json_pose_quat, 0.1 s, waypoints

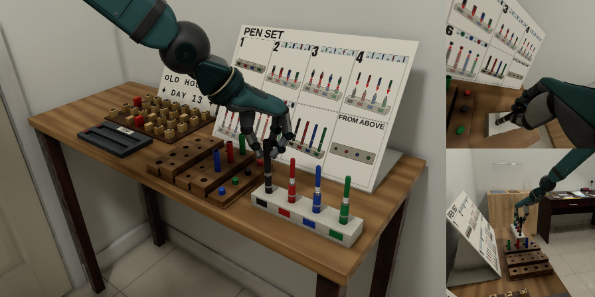R 654 -199 922, 6 -2 -100, 94 -34 6, 6, tips 15 34 125, 25 53 126, 6 56 126. Camera 322 -692 1257, 39 78 -48, 88 -48 -7
{"arm": {"position": [0.654, -0.199, 0.922], "rotation": [0.025, 0.819, 0.573, 0.018], "gripper": 0.006, "thumb": [0.015, 0.034, 0.125], "index": [0.025, 0.053, 0.126], "middle": [0.006, 0.056, 0.126]}}

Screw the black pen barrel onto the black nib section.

{"arm": {"position": [0.654, -0.199, 0.921], "rotation": [0.024, 0.821, 0.571, 0.018], "gripper": 0.000, "thumb": [0.016, 0.048, 0.120], "index": [0.022, 0.046, 0.124], "middle": [0.006, 0.050, 0.122]}}
